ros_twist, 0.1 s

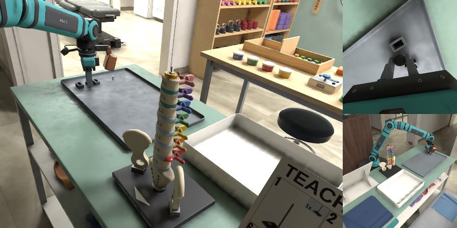R 701 535 786, 0 -1 -100, 26 96 -1, 30. Camera 337 -446 1268, 56 65 -52, 79 -60 10

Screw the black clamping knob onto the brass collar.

twist: {linear: {x: -0.002, y: -0.004, z: 0.021}, angular: {x: 0.01, y: -0.01, z: 0.04}}
gripper: {position: 0.000}
